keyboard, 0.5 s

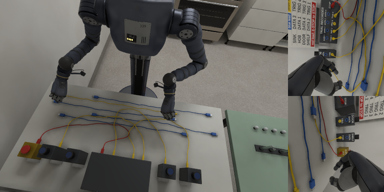R -462 751 385, -64 75 -18, 30 3 -95, 9, tips 15 30 124, 15 64 126, 7 43 74, -10 40 66, -21 39 59. L 212 750 284, 52 77 -37, 57 0 82, 10, tips 15 -29 124, 15 -64 126, 7 -43 74, -10 -40 66, -21 -40 59. Base. Camera 850, 6 87 49, 100 -7 0

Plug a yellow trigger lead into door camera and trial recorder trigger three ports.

R> a17 f32 w50 k1 e19 l1 L> d36 f32 w43 q19 x1
